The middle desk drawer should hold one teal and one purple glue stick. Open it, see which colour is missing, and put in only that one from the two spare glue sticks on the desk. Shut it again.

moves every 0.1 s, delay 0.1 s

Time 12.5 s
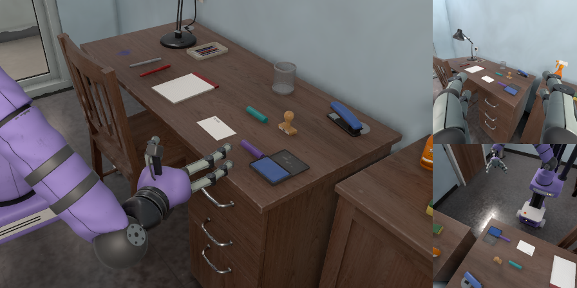C536 R487625418535507593593487466127t518426647i518574647m482574647r482426647e410564389

hold
R500503502498500500500t500506500i500494500m500494500r500506500
R500507505496500500500t500512500i500489500m500489500r500511500
R500514510492500500500t500511500i500489500m500489500r500511500
R500521515487499501500t500509499i500490499m500490499r500510499
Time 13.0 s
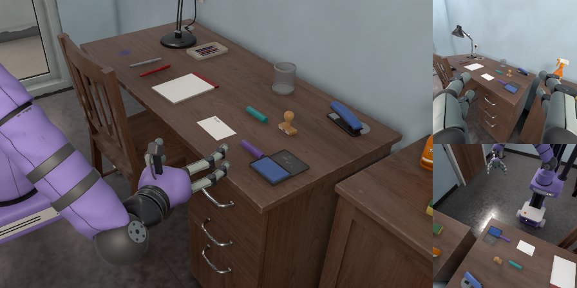C536 R487627420535511593593486467115t518435647i518565647m482565647r482435647e410564390

R500526519484499501500t500506500i500489500m500489500r500511500
R500529522483499500500t500505500i500489500m500489500r500511500
R499531523482498500500t500505500i500488500m500488500r500512500
R499533524481498500500t500507500i500489500m500489500r500511500
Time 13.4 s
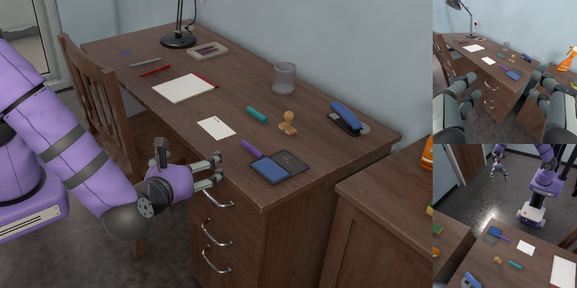C536 R487640429533533588594479473093t518443647i518552647m482552647r482448647e413560396

R499534525481498499500t500508500i500489500m500489500r500511500
R498535525481497499500t500508500i500488500m500488500r500512500
R497537525481497499500t500508500i500488500m500488500r500512500
R497539526482496498500t500509500i500488500m500488500r500512500
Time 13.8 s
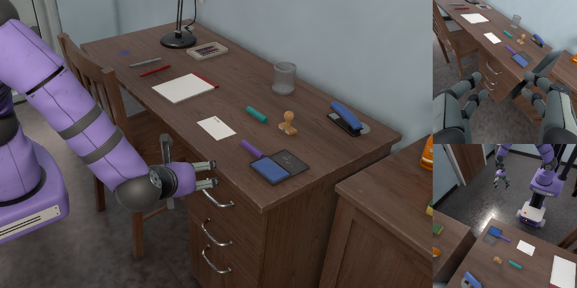C536 R486657440531557577594471484070t518453647i518539647m482539647r482461647e416556403

R496540528482495497500t500509500i500488500m500488500r500512500
R496542529482495497500t500511500i500495500m500495500r500505500
R495543529483495496500t500512500i500495500m500495500r500505500
R494544528484495494500t500512500i500497500m500497500
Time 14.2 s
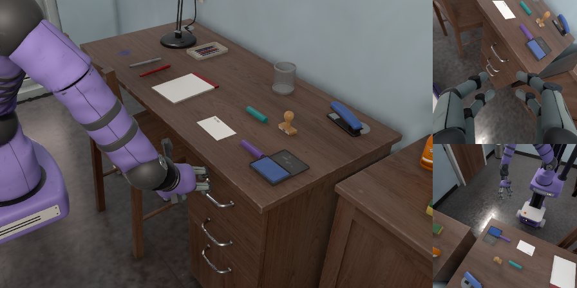C536 R484676452529574561593464500047t518465647i518527647m482527647r482473647e423557408

R493541525487495495500t500504499i500490498m500490498r500510498e514538463
R491536522489495496500t500514495i500475491m500475491r500525491e507558441
R493531519491496495500t500502500i500501500m500501500r500499500e505570441
R494533520491496494500r500492502
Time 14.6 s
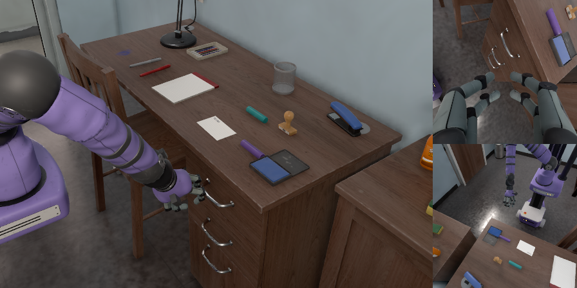C536 R481694463530582549590459515018t518479644i518512643m482512643r482488643e430575393

R494540525490495493500
R495544527491494492500
R494545528492494492500e527572505
R494546527492495492500e525569512
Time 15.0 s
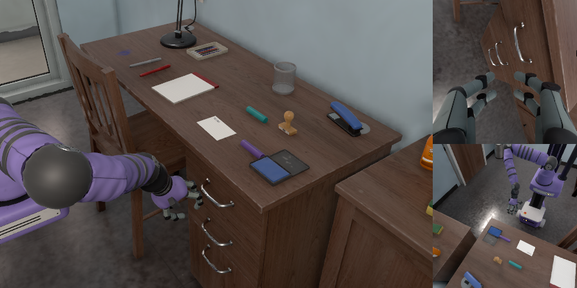C536 R479712474535584541583452529033t518475647i518524646m482524646r482476646e438608382

R496547526493495492500
R499547526494495493500e519558524
R501547526495495493500e514556525
R505547524496496494500e511550528
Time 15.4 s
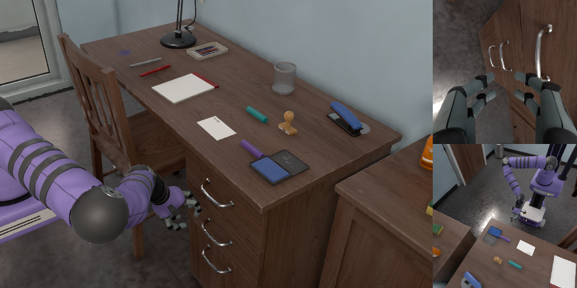C536 R478733486541584536574446540034t518475647i518525646m482525646r482476646e449636390

R509547523496497495500e509544529
R511544521497498496500e508536529
R511538518498499497500e511522531
R509528513499499498500e513507528
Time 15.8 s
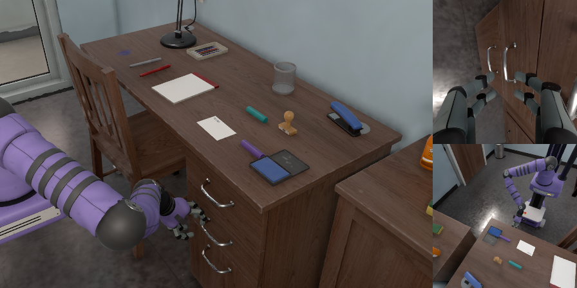C536 R482753495546582533569443546034t518475647i518525646m482525646r482475646e453656403

R506519508e512499522
R504509504e508497514
hold
R500500500
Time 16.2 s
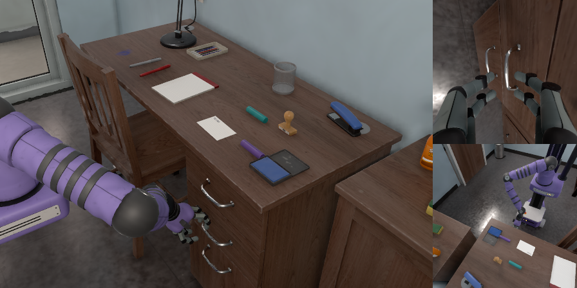C536 R485761499547582533567443547034t518475647i518525646m482525646r482475646e458658413

hold
hold
R503503501
R507510504
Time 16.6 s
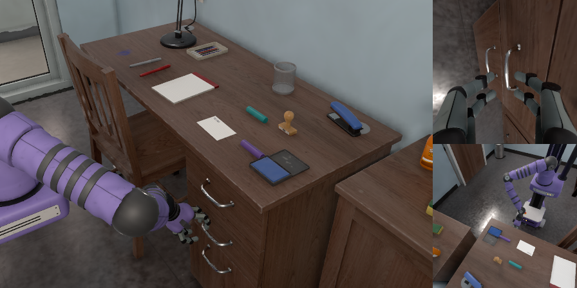C536 R485761499547582533567443547034t518475647i518525646m482525646r482475646e458658413

R512518507e505506517
R516525509e507507525
R516526509e506507525
R513522508e506506525
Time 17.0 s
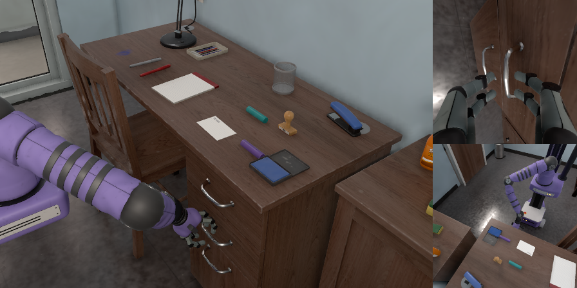C536 R491770502547582533567443547034t518475647i518525646m482525646r482475646e460660420

R510517507e504505520
R508513505
R505507503
hold
